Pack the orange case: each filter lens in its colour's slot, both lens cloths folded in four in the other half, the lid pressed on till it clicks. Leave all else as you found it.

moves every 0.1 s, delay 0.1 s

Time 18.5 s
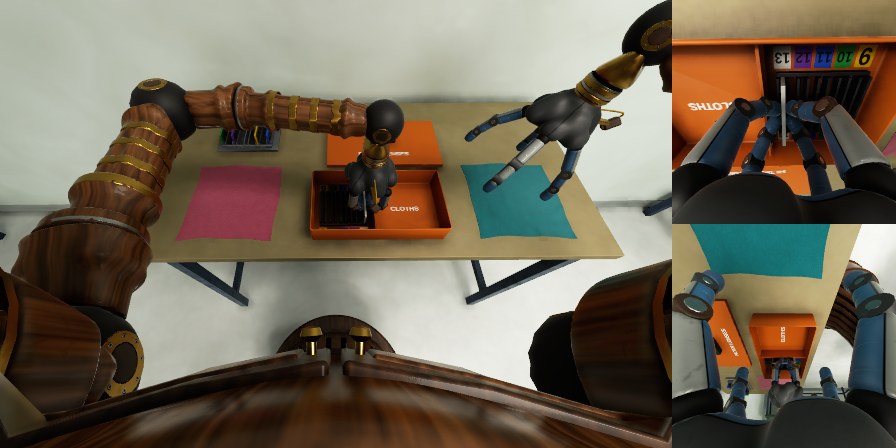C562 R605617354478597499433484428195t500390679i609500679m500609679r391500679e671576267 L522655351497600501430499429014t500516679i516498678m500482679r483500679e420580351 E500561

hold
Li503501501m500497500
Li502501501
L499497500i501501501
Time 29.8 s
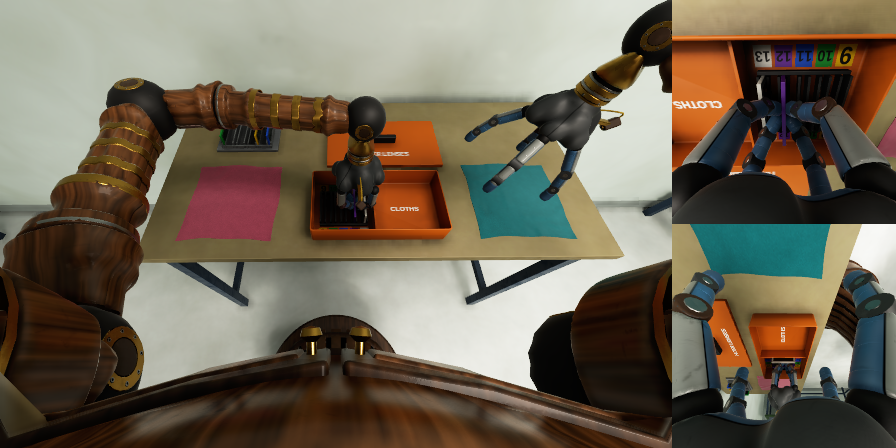C562 R605617354478597499433484428195t500390679i609500679m500609679r391500679e671576267 L515655351499600499430498429010t500515678i515499678m500485679r486501679e412579349 E500561

hold
Lt500499499i498503499m498503499r503498499
Li499501500m499501500r501499500
Lt500501500i501500500m500499500r499500500
Lt500502500i502500500m500499500r499500500
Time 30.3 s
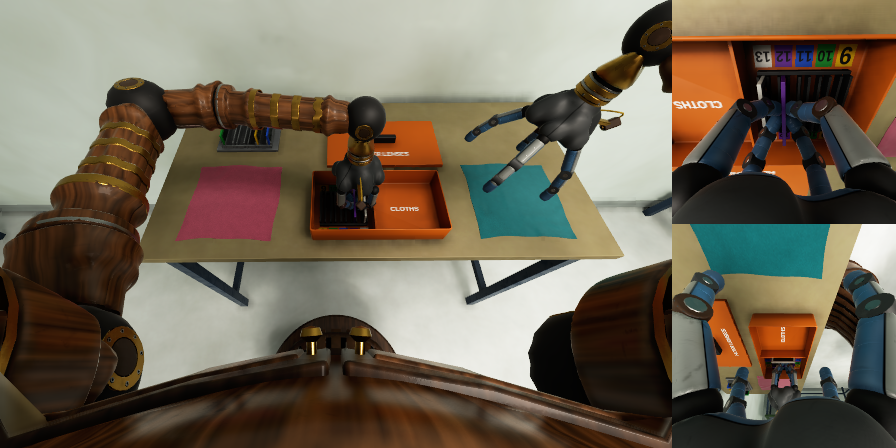C562 R605617354478597499433484428195t500390679i609500679m500609679r391500679e671576267 L515655351499600499430498429011t500515678i515498679m500484679r485501679e412579349 E500561

Lt500502500i503501500m500498499r498500499
Lt500503500i503501500m500498499r497500499
Lt500505500i505501500m500495499r494500499
Li504501500m500494500
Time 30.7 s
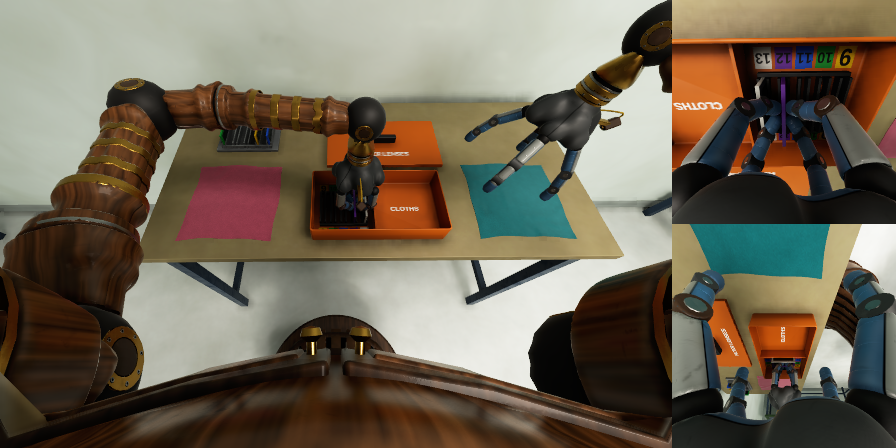C562 R605617354478597499433484428195t500390679i609500679m500609679r391500679e671576267 L515655351499600499430498429016t500518678i518499678m500482679r483501678e412579349 E500561

Lt500503501m500494501r496499501
Li503501501m500494501
L500497499i503501501
L499488500m500495502
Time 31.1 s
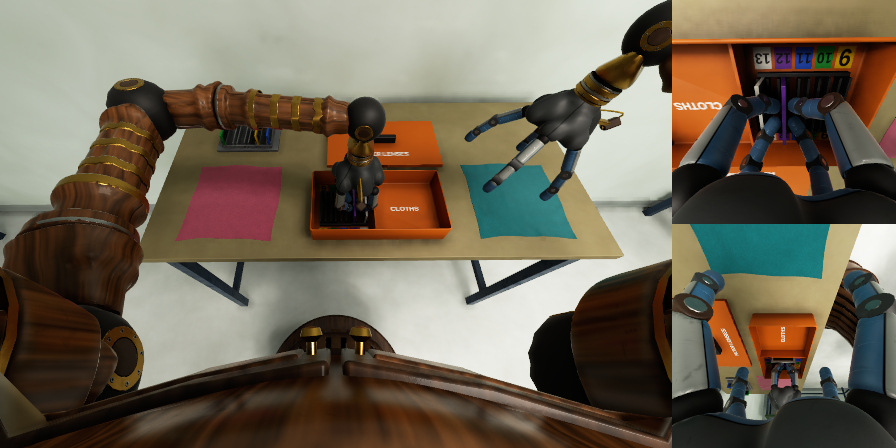C562 R605617354478597499433484428195t500390679i609500679m500609679r391500679e671576267 L515655351499600499430498429022t500522679i520500678m500480678r478500679e412579349 E500561

L497477502t500504500i505500501m501492502r497500500
L490470509i504500500m500496501e492481500
L481470518m500499500
L473474527r498500500
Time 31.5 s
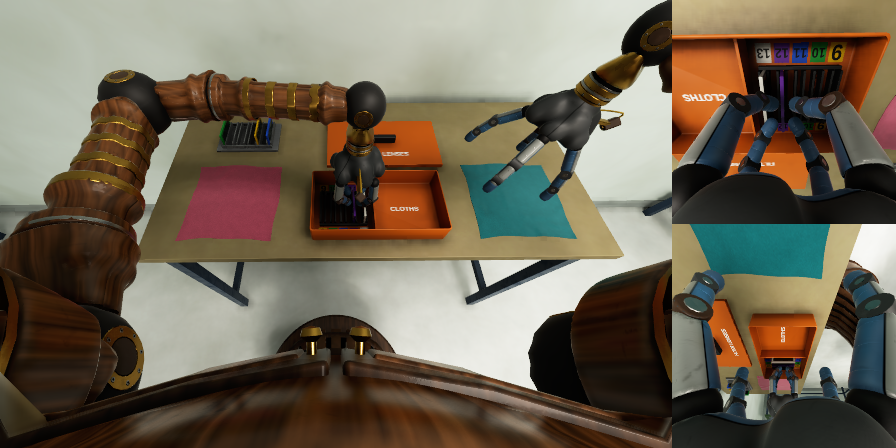C562 R605617354478597499433484428195t500390679i609500679m500609679r391500679e671577267 L512645354499600499430499429033t500525679i525500679m500472679r476500679e407572349 E500561

L468481533
L465490536
L465497536501500500500m500501500e477494491
L465499537
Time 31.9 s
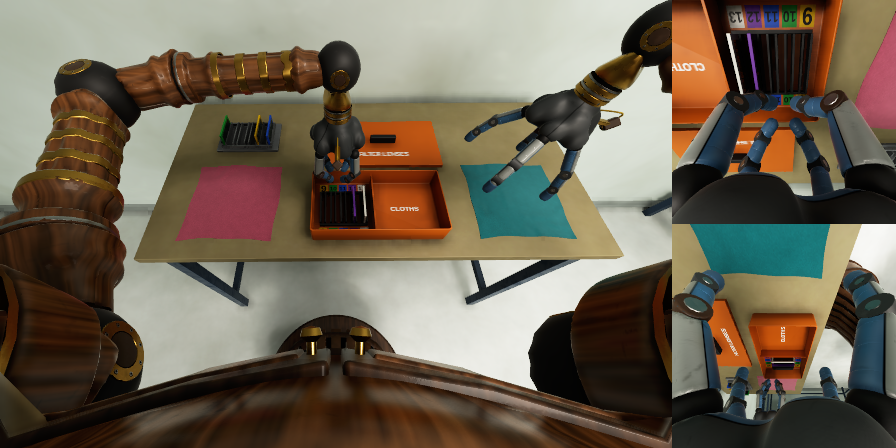C562 R605617354478597500433484428195t500390679i609500679m500609679r391500679e671577267 L500638367499600498430498429033t500526679i526500679m500474679r474500679e399570346 E500561

L464498537
L464499536
L464499537
L464499537e490496495
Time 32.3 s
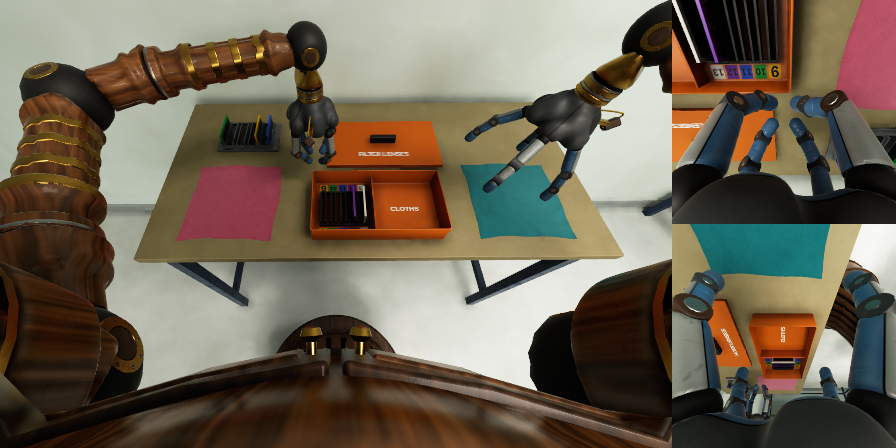C562 R605617354478597500433484428195t500390679i609500679m500609679r391500679e671577267 L485638384500600499430499429032t500526679i526500679m500474679r474500679e390569341 E500561

L465499537e491496495
L465499537e495500497
L464500536e495499497
L464500536e497499498
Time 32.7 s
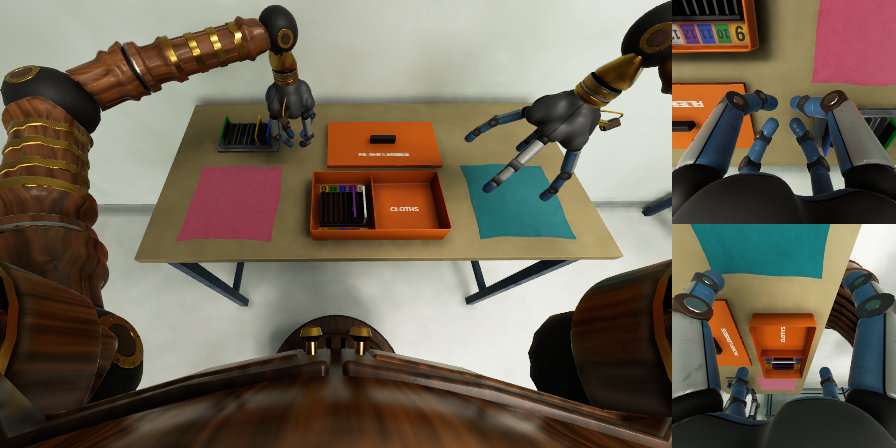C562 R606618354478597500433484428195t500390679i609500679m500609679r391500679e672577267 L469639401500600498430499429032t500526679i526500679m500474679r474500679e385568339 E500561

L465498537e502499501
L465499537e504498502
L465501536502500500500
L467503534
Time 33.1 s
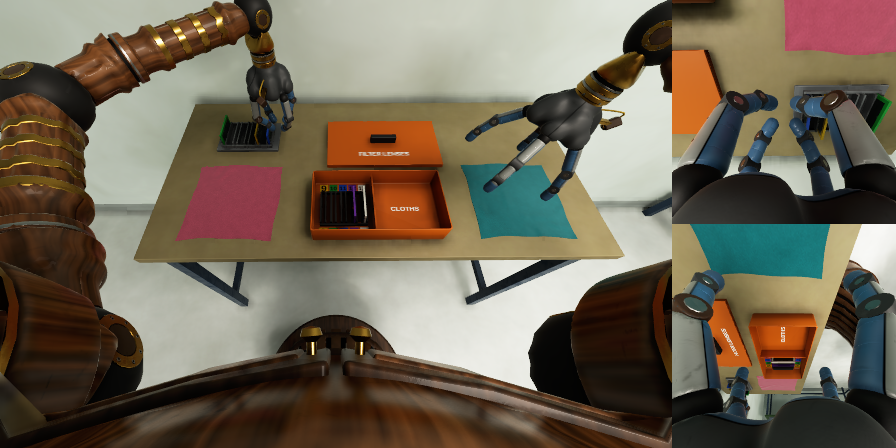C562 R606616354478597500433484428195t500390679i609500679m500609679r391500679e672576267 L451637419500600499430499429032t500526679i526500679m500474679r474500679e385566339 E500561

L472507529
L483515517
L493518506e507508504
L498511501
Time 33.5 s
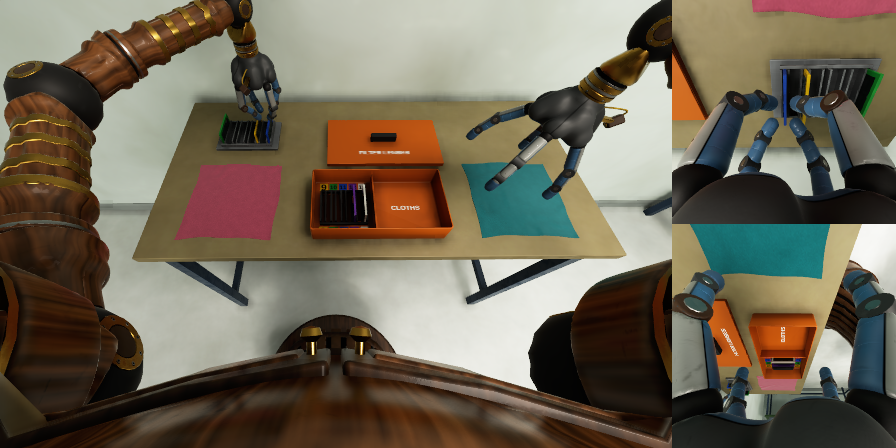C562 R606616354478597499433484428195t500390679i609500679m500609679r391500679e672575267 L441642430500600499430499429032t500526679i526500679m500474679r474500679e388569340 E500561

hold
hold
hold
hold
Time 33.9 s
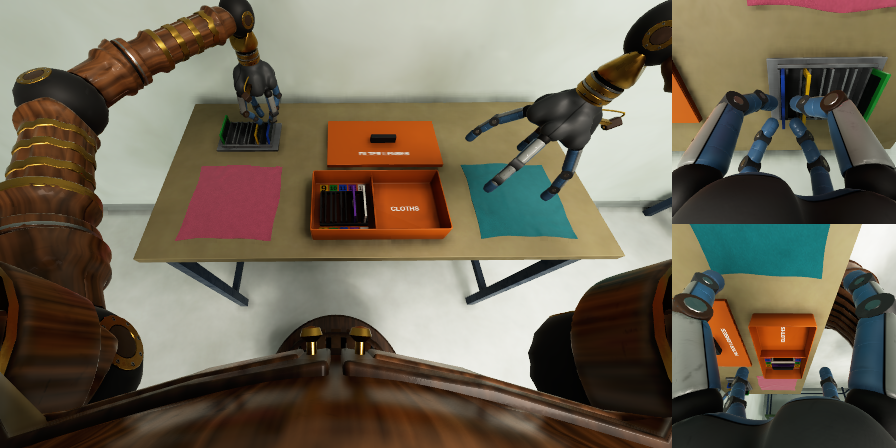C562 R606617354478597500433484428195t500390679i609500679m500609679r391500679e672576267 L441644430500600500430500429032t500526679i526500679m500474679r474500679e388570340 E500561

L500509498500499499500e505504503
L500519498e505508502
L500522498
L500519498500499500500
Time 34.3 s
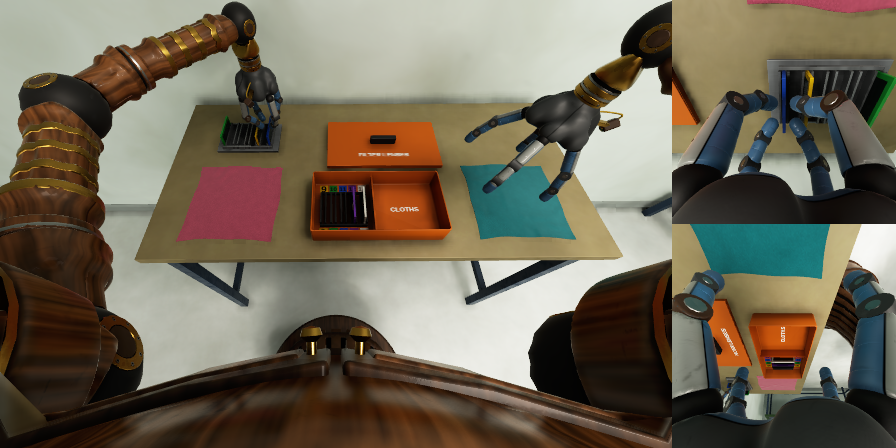C562 R606618354478597499433484428195t500390679i609500679m500609679r391500679e672577267 L441651430500600500430500428032t500526679i526500679m500474679r474500679e388574340 E500561

L499511499
hold
hold
Lt500497500i497500500m500504500r503500500
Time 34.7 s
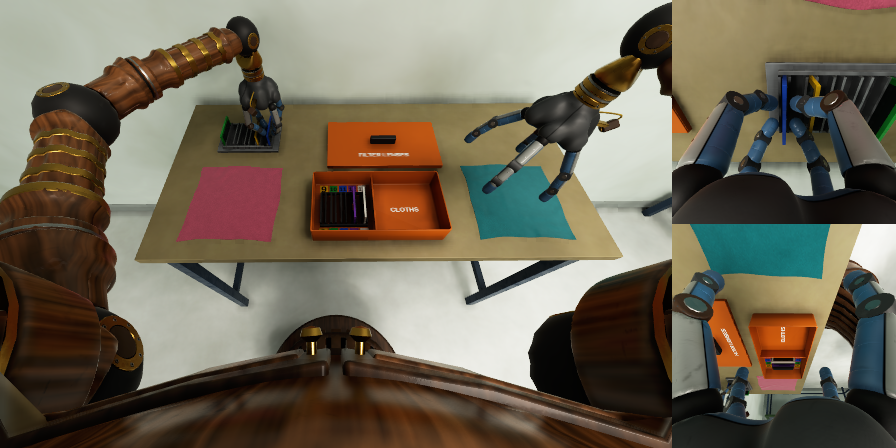C562 R606618354478597499433484428195t500390679i609500679m500609679r391500679e672577267 L441656430500600499431500428032t500526679i526500679m500474679r474500679e389576340 E500561

Lt500491500i491500500m500509500r509500500
Lt500488500i488500500m500513500r513500500
Lt500495500i495500499m500504499r504500499
Lt500495497i493500496m500508496r508500496
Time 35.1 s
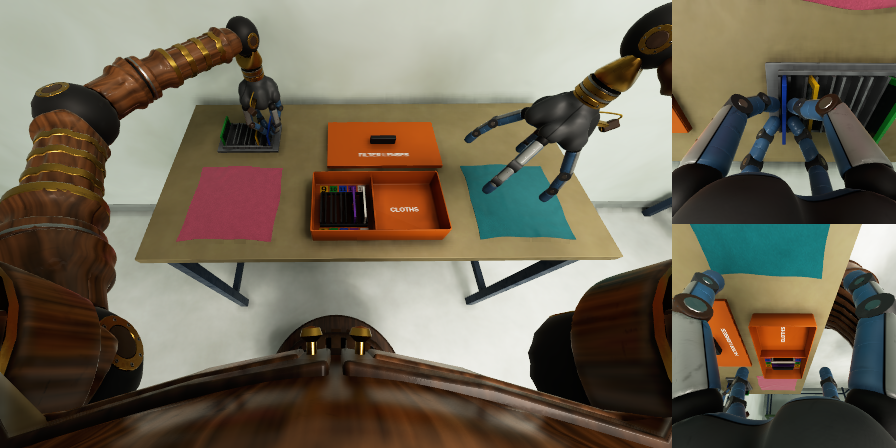C562 R606618354478597499433484428195t500390679i609500679m500609679r391500679e672577267 L441655430500600500431500428018t500518679i520500680m500481680r481500680e389575340 E500561

Lt500493496i490500494m500512493r510500494
L499497499t500492495i488500494m500513493r512500494
L499486499i490501496m499511495
L500474498i492502496r508498496
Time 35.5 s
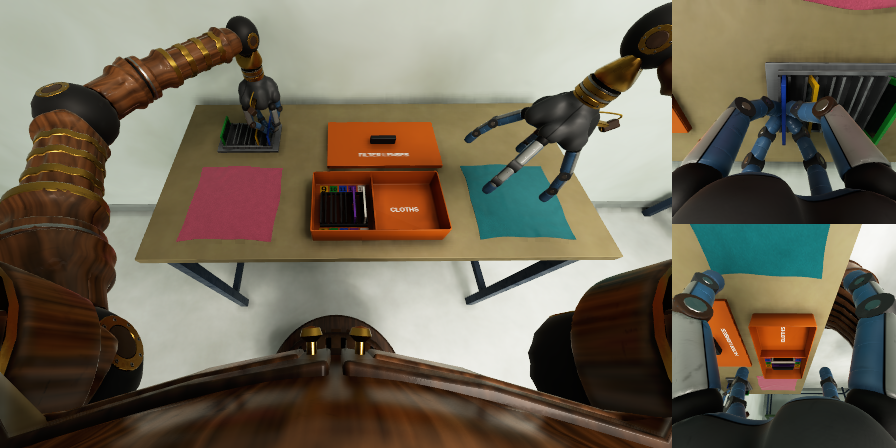C562 R606618354478597499433484428195t500390679i609500679m500609679r391500679e672577267 L441655430500600500431500428009t500515678i514499677m501486677r486501677e389575340 E500561

L500468498m497509495
L499469499t500493497i492503496e503484503
L499480499
L499493499
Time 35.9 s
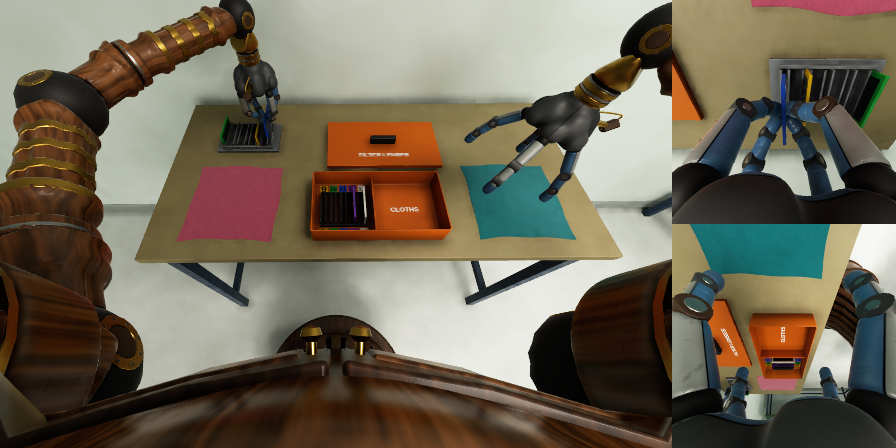C562 R606618354478597499433484428195t500390679i609500679m500609679r391500679e672577267 L442643430500600500431500428009t500515678i514499677m501486678r486502677e388569340 E500561

hold
Lt500493496i492504496r508496496
L500498497t500494496i493504496m497508496r507496496
L505493491t500495497i495505497m497506497r505496497
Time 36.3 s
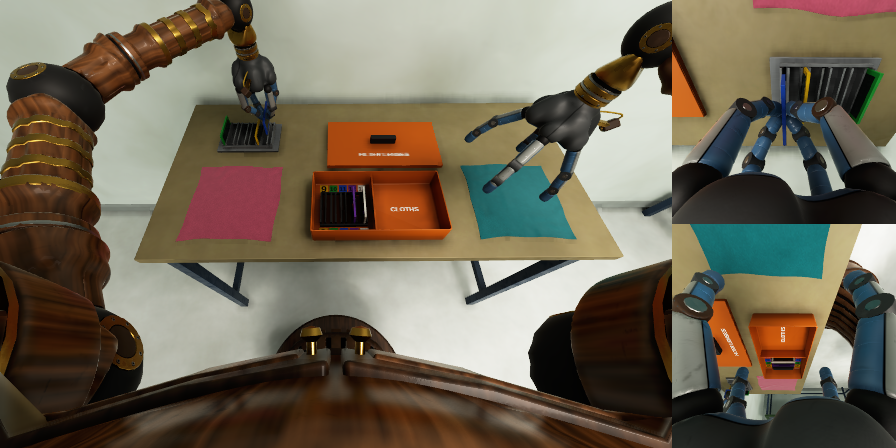C562 R606618354478597499433484428195t500390679i609500679m500609679r391500679e672577267 L442641430500600500431500428009t500514678i514499677m501486678r486501677e388568340 E500561

L512488483t500496498i496505498m497505498r504496498
L520484474i497504499m497504498r503496499
L526483467t500497498i498504499e495494497
L529488463m496503498r503496499e494494496
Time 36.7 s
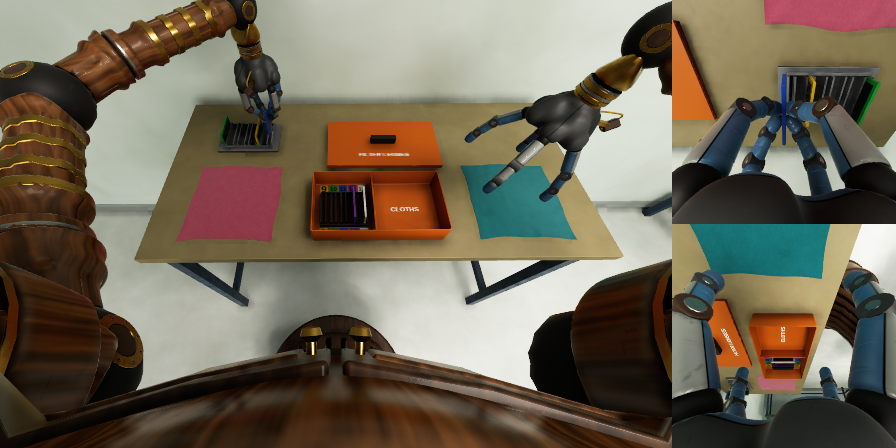C562 R606618354478597499433484428195t500390679i609500679m500609679r391500679e672577267 L447637423500600500431500428010t500515678i515499678m501486678r486501678e385566338 E500561

L530494461500500499500r502496499e496498497
L531499460i498503499e498503499
L531498461500501500500t500497499e502502501
L531501460r502497499e505504503
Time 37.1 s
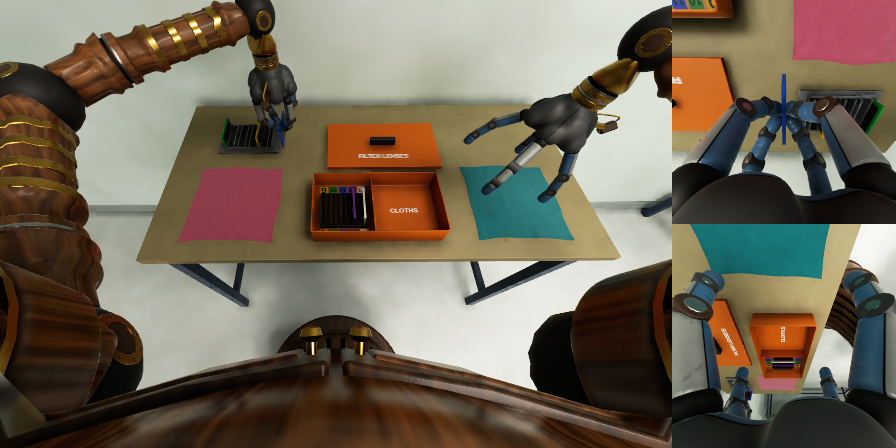C562 R606619354478597500433484428195t500390679i609500679m500609679r391500679e672577267 L461634407500600502431501428010t500515678i515499678m501485678r486501678e382565337 E500561

L532498460m497503499e508500505
L532501459499500499500e509503505
L532499461i499503500e510502506
L531498461i499503499
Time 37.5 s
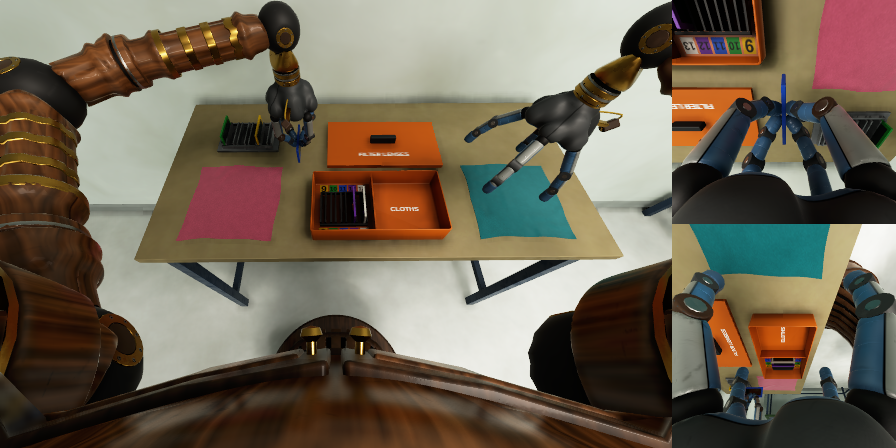C562 R606619354478597499433484428195t500390679i609500679m500609679r391500679e671578267 L477635388500600502431502428010t500515678i515499678m501485679r485501678e385566338 E500561

L531500460
L532498460500500500500
L531500460e519500510
L531500460e523500511
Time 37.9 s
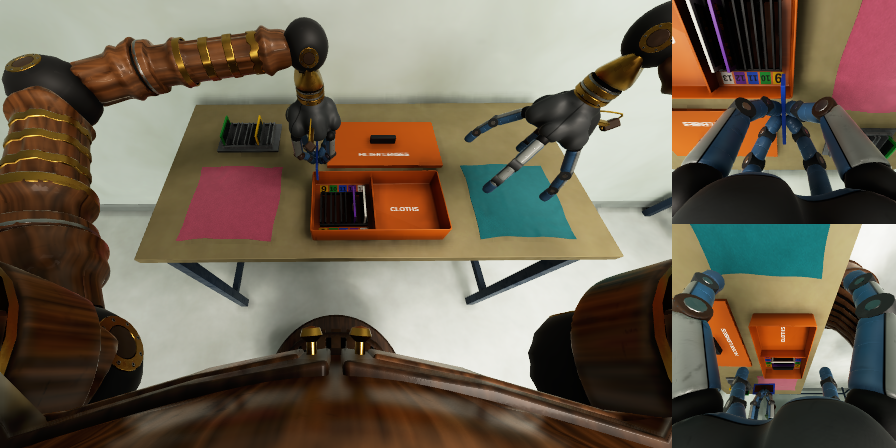C562 R606618354478597499433484428195t500390679i609500679m500609679r391500679e672577267 L490633373500600502431502428010t500515678i515499678m501485679r485501678e390565341 E500561

L531500461e524501511
L527504466500501499500
L521510472
L512516482
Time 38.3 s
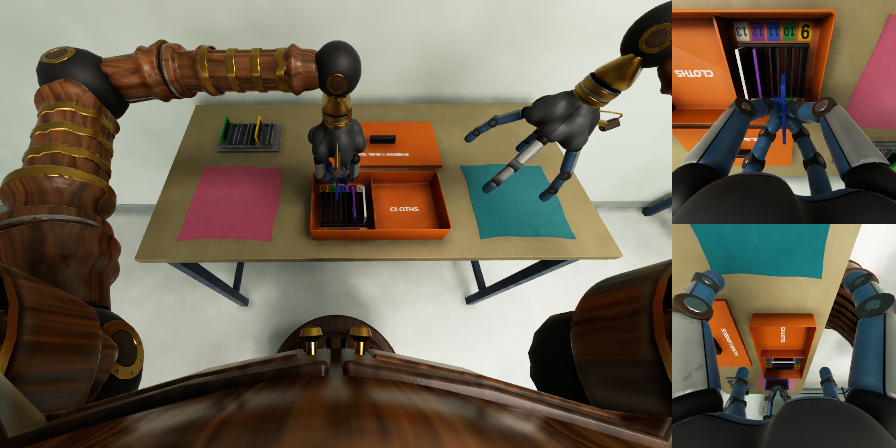C562 R605618354478597499433484428195t500390679i609500679m500609679r391500679e671577267 L503635357500600503430502428010t500515678i515499678m501485679r485501678e399565346 E500561

L505517492
L501511497
hold
hold
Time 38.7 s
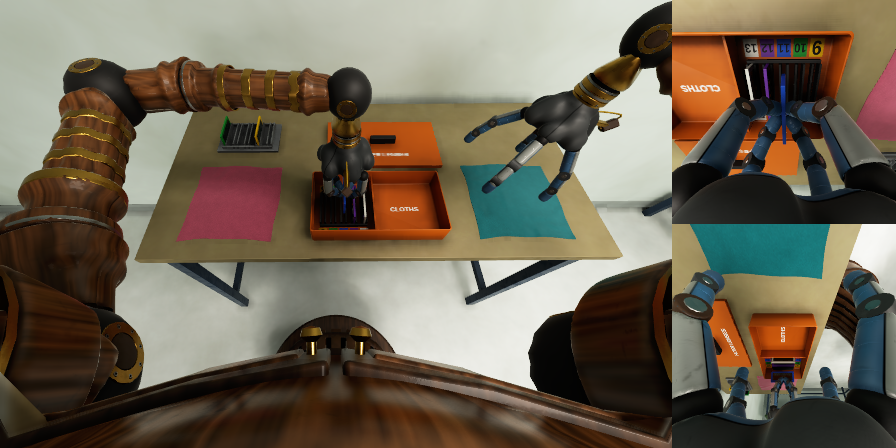C562 R605618354478597499433484428195t500390679i609500679m500609679r391500679e671577267 L507641352500600503430502429010t500515678i515499678m501485679r485501678e403570347 E500561

hold
hold
hold
L499507498506501500500
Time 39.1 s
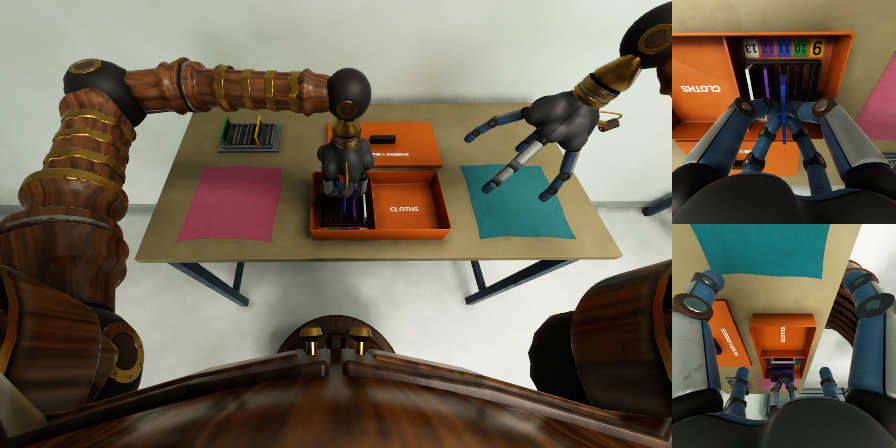C562 R605618354478597499433484428195t500390679i609500679m500609679r391500679e671577267 L507641352500600502430502429010t500515678i515499678m501485679r485501678e403570347 E500561

L499515496511502500500
L499519495510501500500e504502501
L499520496506500500500
L499518497504500499500
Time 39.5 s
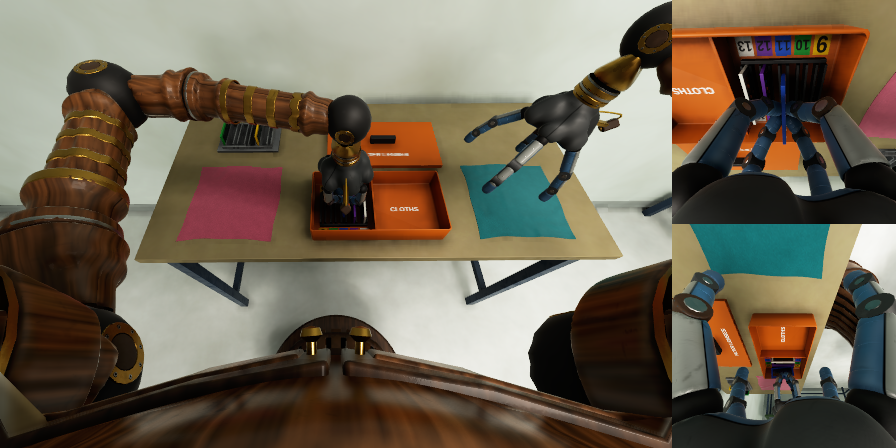C562 R605618354478597500433484428195t500390679i609500679m500609679r391500679e671577267 L507649352500599515429511430010t500515678i515499678m501485679r485501678e404571348 E500561

L499515497503500499500
L499509495
L499503493
L499500492499500500500
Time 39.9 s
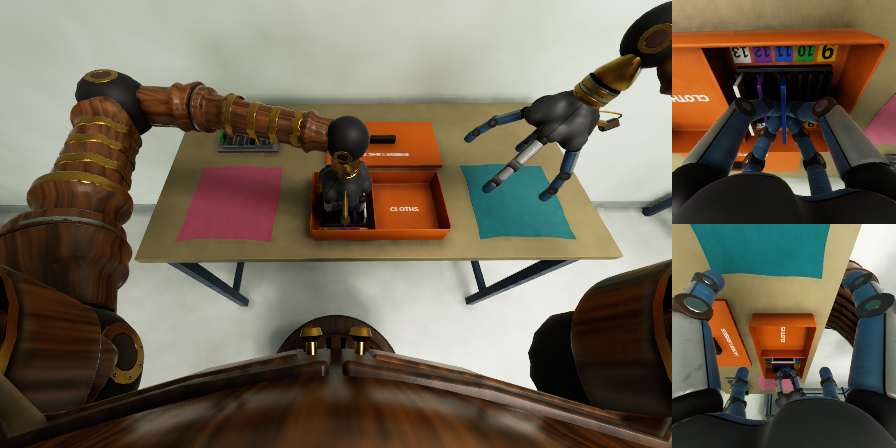C562 R605618354478597499433484428195t500390679i609500679m500609679r391500679e671577267 L507654350501598518429513431010t500515678i515499678m501485679r485501678e404574347 E500561

L499499492498500500500
L499501496495500500500
L499504501492500500500
L499505504490500500500
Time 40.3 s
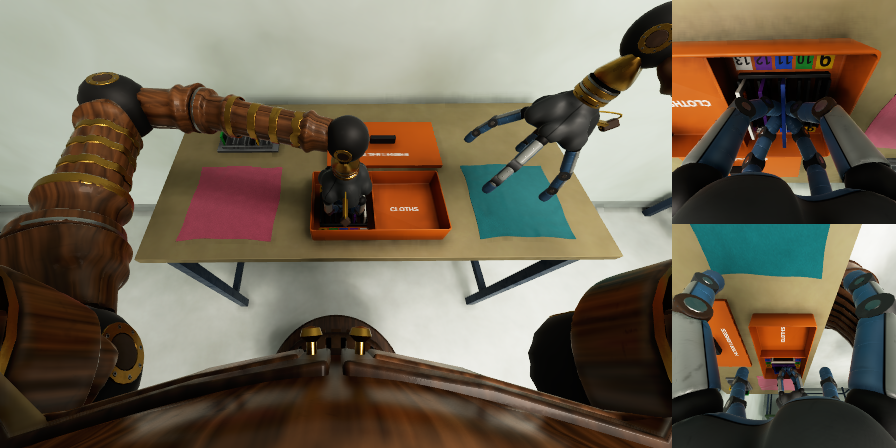C562 R605618354478597499433484428195t500390679i609500679m500609679r391500679e671577267 L507654349501599513429509430010t500515678i515499678m500485679r485500678e403575347 E500561

L499505503491500500500e500505499
L499504501495500500500
hold
hold
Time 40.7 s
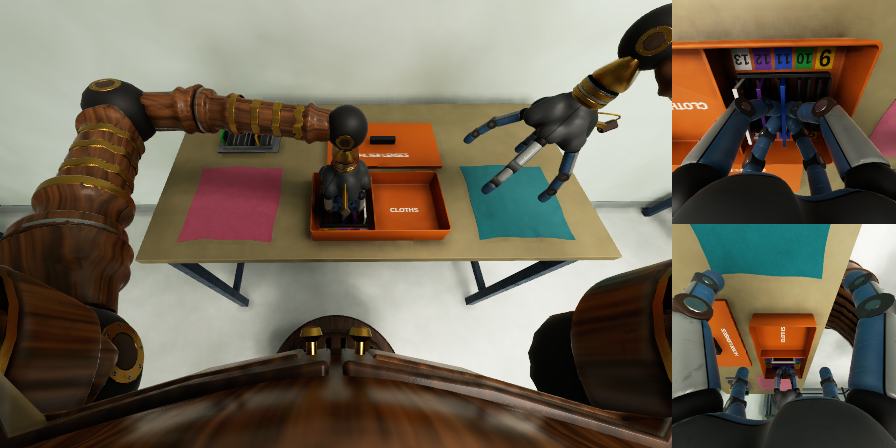C562 R605619354478597499433484428195t500390679i609500679m500609679r391500679e671577267 L507657350500600503429502429010t500514678i515499677m500484679r485500678e403578346 E500561

hold
Lt500499500i499502500m499502499r502499499
Lt500499500i499500500m500501500r501500500
Lt500501500i501500500m500499500r499500500
Lt500502500i502501500m500498500r498500500
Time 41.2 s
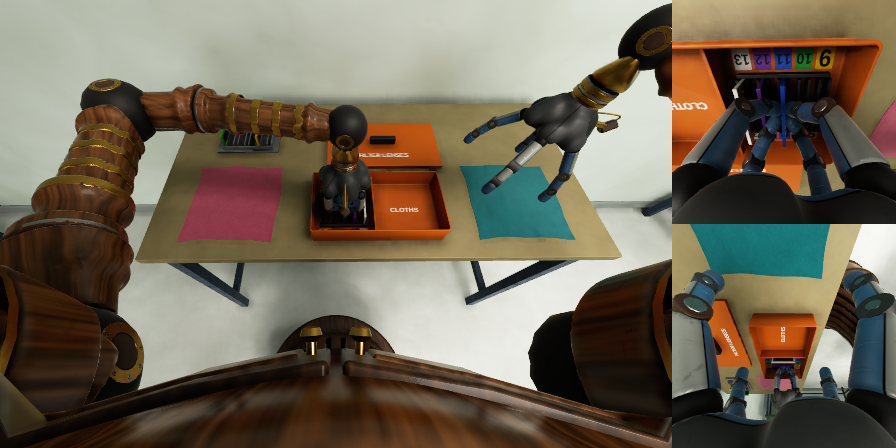C562 R605619354478597499433484428195t500390679i609500679m500609679r391500679e671577267 L507657350500600503429502429011t500514678i515498678m500483680r484500679e403578346 E500561

Lt500503500i503501500r497500500
Lt500503500i504501500m500497500r497500500
Lt500504500i505501500m500496500r496500500
Lm500497500
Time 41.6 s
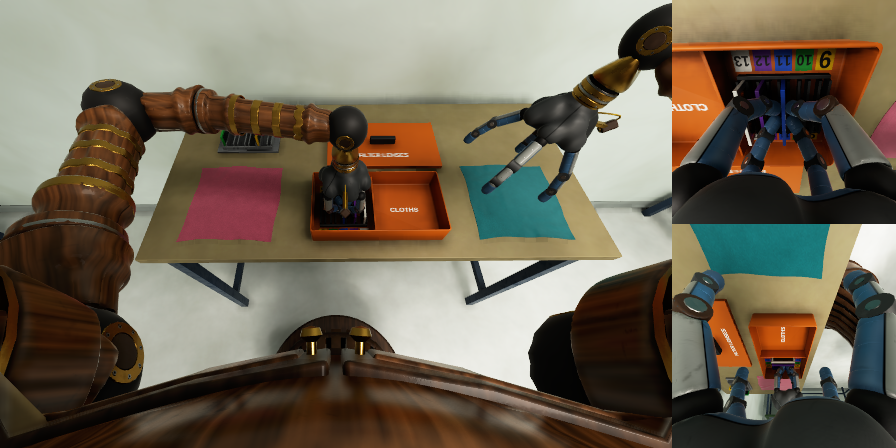C562 R605618354478597499433484428195t500390679i609500679m500609679r391500679e671577267 L507657350500600503429502429016t500517678i518498677m500482679r482500679e403578346 E500561

Lr498500500
Li503500501m500498500
L499494499
L499483500i503499501m500498500
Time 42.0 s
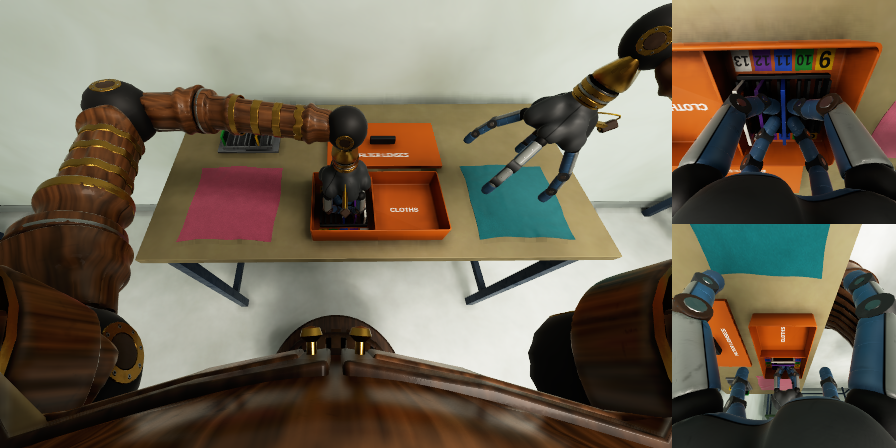C562 R605618354478597499433484428195t500390679i609500679m500609679r391500679e671577267 L507657350500600503429502429021t500520678i521499677m500479679r479500679e403578346 E500561

L493474504t500505500i505500501m500494500r496500500
L483470511i503500501m500495500r495500500e484483496
L473472519499500500500i502501501e476482492
L466477525m500499500e473486489
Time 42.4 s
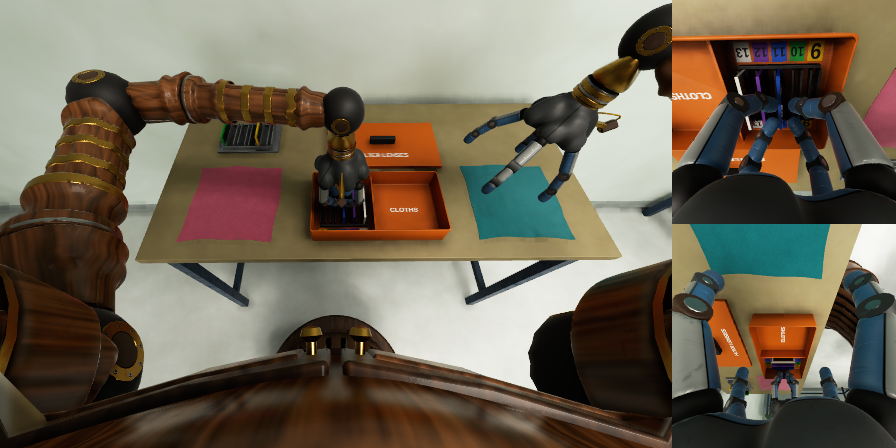C562 R605619354477597499433484428195t500390679i609500679m500609679r391500679e671577267 L502645353501600503429503430030t500524678i525499678m500475679r476500678e396570344 E500561

L461484528t500501501i501501500e469489486
L459491529
L458496530
L459499530
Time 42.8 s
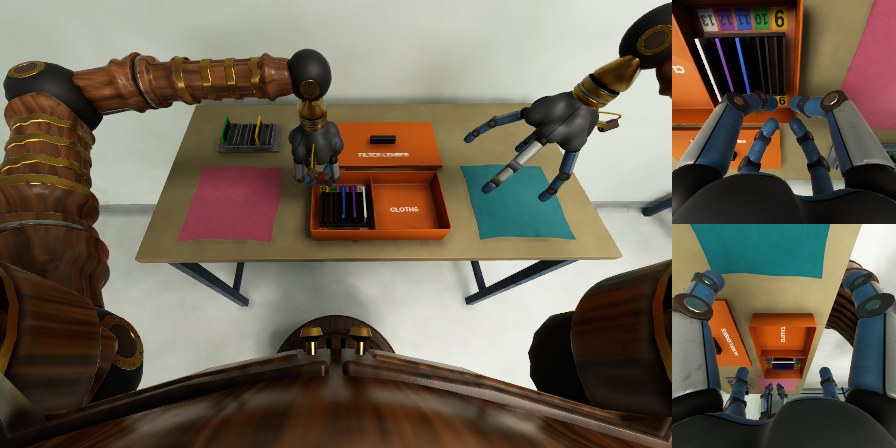C562 R605618354478597500433484428195t500390679i609500679m500609679r391500679e671577267 L488639364501600502429502429032t500525679i526500679m500474679r474500679e386567339 E500561

L458500530e479498486
L458500531500499501500e481497487
L458499531e485498489
L458499530e484499488
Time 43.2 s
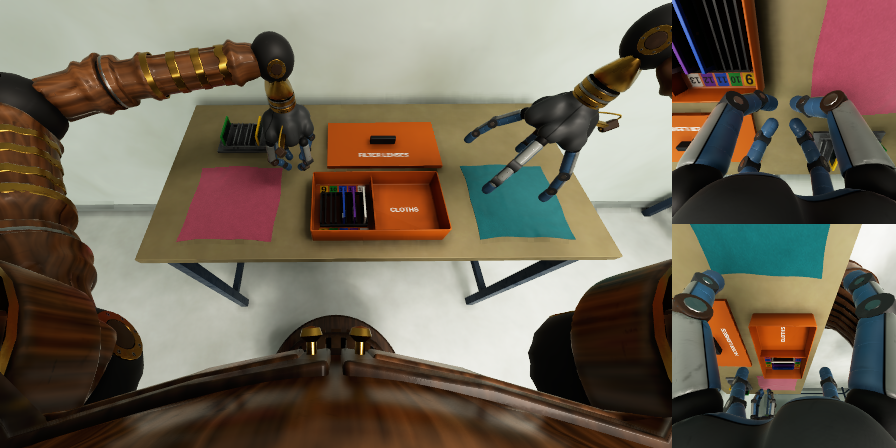C562 R606618354478597499433484428195t500390679i609500679m500609679r391500679e672577267 L469639378501600501429501429032t500525679i526500679m500474679r474500679e375567332 E500561

L458499530e486499489
L459499530e489499491
L459499530e493499494
L459500530500499500500e495499496
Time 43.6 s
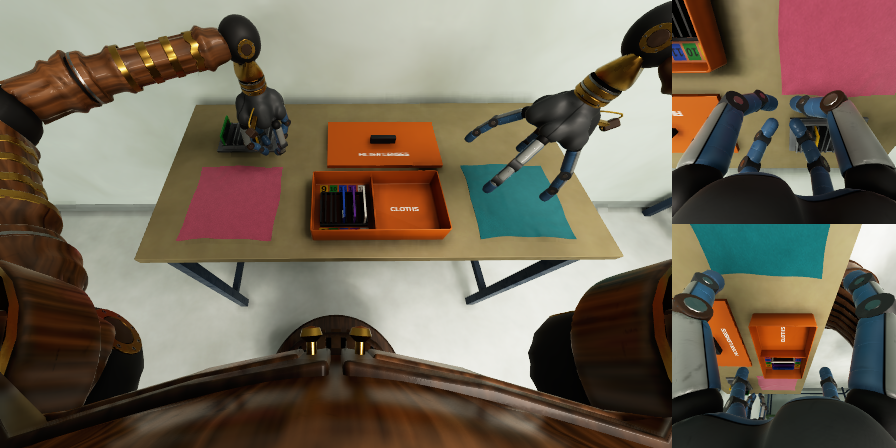C562 R606617354478597500433484428195t500390679i609500679m500609679r391500679e672577267 L449638394500600501430501429032t500525679i526500679m500474679r474500679e368565326 E500561

L458500531
L458499531
L458498530501500501500
L458500529e504498503
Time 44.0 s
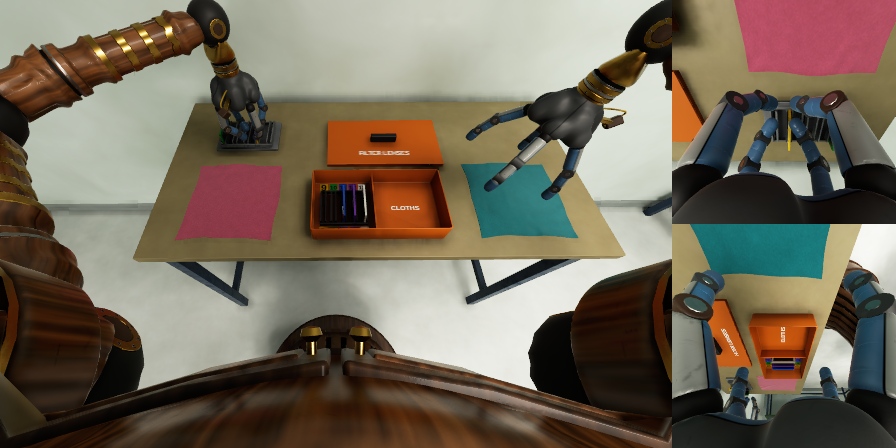C562 R606616354478597500433484428195t500390679i609500679m500609679r391500679e672576267 L433637406501600500430501429032t500525679i526500679m500474679r474500679e366564324 E500561

L459499530e505497504
L459499530e509500509
L461503529500500501500e511502509
L463505528e513503510
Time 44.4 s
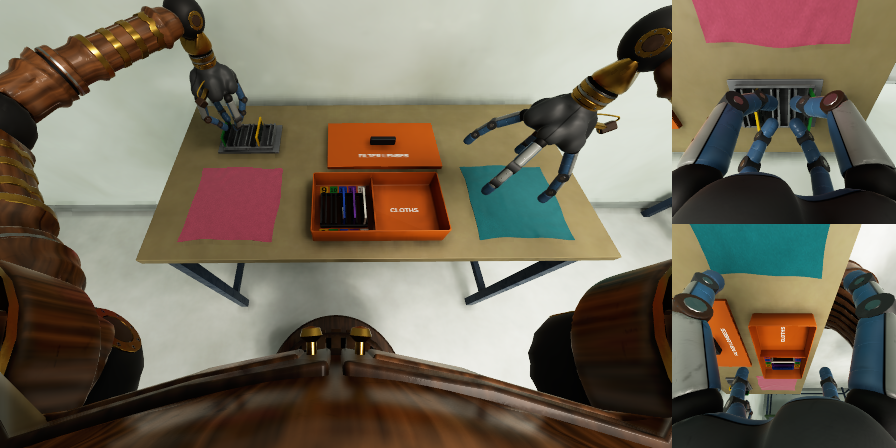C562 R606619354478597499433484428195t500390679i609500679m500609679r391500679e672578267 L414640420501600500430500429032t500525679i526500679m500474679r474500679e368566326 E500561

L471510521501499501500e512505510
L485517510
L495516503
L499507500
